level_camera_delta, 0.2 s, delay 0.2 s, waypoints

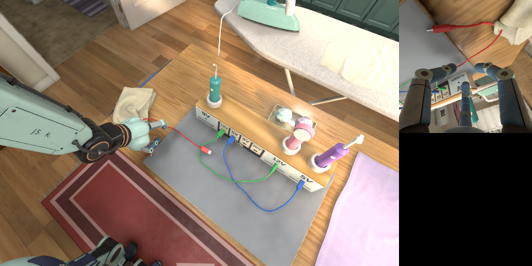R -158 569 298, 36 79 49, 2 -53 85, 41, tips 0 -28 147, 25 14 147, -24 14 146. Base. Camera 661, -3 89 45, 100 3 0

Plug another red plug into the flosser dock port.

R496502500510522503499t500500500i498499500m500499500 B500500500
